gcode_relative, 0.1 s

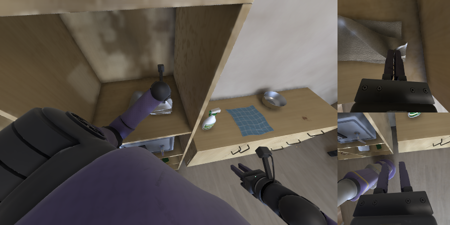R 273 -124 1300, 44 43 -79, 71 -71 0, 20. L 372 281 1352, 54 37 -76, 51 -86 -6, 2. Head 35 55. Camera 75 41 1748, 47 33 -82, 57 -82 0

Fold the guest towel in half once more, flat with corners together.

T2 G91 G1 X-1.3 Y2.2 Z2.5 A0.5 B-1.1 C-1.5 S0.0
